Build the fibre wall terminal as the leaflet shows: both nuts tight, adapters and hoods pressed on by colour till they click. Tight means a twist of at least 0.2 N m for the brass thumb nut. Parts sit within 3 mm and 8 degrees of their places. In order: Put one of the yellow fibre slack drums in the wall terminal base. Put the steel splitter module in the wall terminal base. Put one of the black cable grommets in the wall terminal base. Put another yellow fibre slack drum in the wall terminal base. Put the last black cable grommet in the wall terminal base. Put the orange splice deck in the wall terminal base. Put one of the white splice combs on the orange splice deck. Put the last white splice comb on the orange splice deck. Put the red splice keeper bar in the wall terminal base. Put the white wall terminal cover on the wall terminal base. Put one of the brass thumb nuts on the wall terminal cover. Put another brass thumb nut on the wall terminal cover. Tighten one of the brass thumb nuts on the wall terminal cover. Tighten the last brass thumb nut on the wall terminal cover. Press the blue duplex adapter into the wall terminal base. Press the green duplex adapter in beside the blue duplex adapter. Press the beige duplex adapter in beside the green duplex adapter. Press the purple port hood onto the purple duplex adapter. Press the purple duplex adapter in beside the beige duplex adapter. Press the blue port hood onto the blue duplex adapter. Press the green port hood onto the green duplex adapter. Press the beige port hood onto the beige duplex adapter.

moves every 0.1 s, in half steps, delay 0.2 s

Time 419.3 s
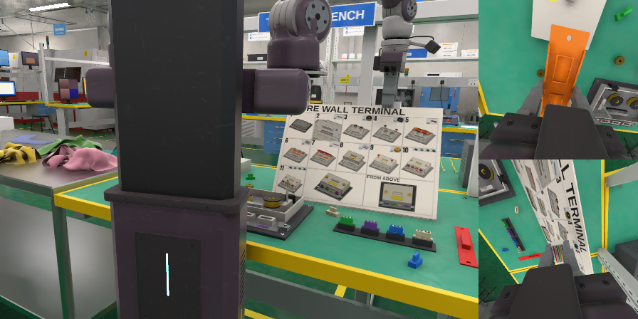C512 R601513471500600501545499589021e567399453 L467546508500600499588500453055e467419510

R445600451501476498500
R445592456501486498500
R447582459499494497500
R458560468
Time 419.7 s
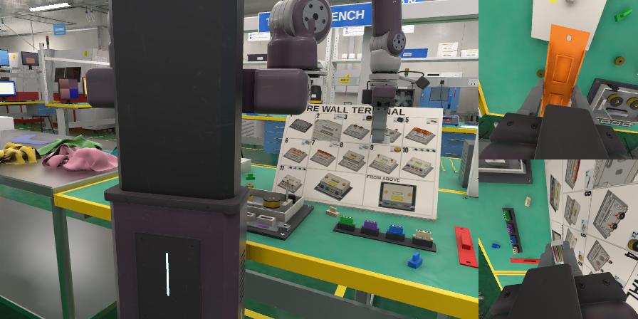C512 R590535460500600501525499597021e576411453 L467546508500600499588500452055e467419510

R472538476
R487518487
R496504495e453512481
Re449508484
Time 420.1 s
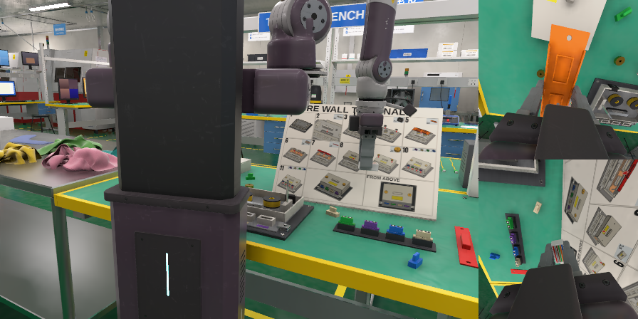C512 R583546454501600501523499597021e577419452 L467546508500600499588500452055e467419510

Re449508484
hold
R497500498
hold
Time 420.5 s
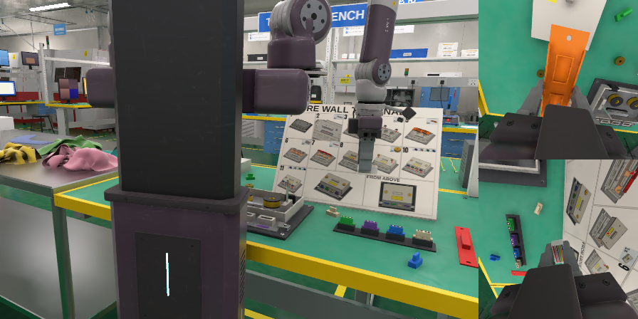C512 R582547454501600501523499597021e577420452 L467546508500600499588500452055e468419510

B494504494
B483511484
B471519472
B462526463
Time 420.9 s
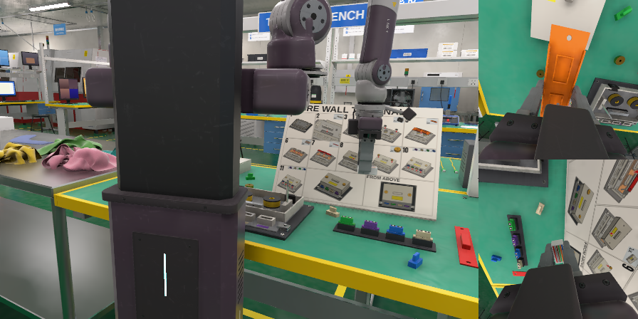C512 R581548450500600500525500597021e575420447 L467546507499600499587500451055e466419508

R492494493 B456530457
B453532454
B454532455
B459528460
